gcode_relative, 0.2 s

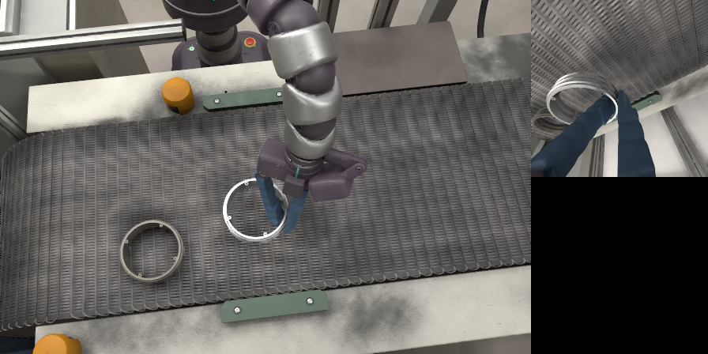R 801 116 88, 34 -16 -93, 45 89 0, 10. Camera 1024 54 983, -34 3 -94, 12 99 -1

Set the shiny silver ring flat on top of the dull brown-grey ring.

G91 G1 X3.1 Y-17.6 Z5.6 A0.0 B0.0 C0.0 S0.0
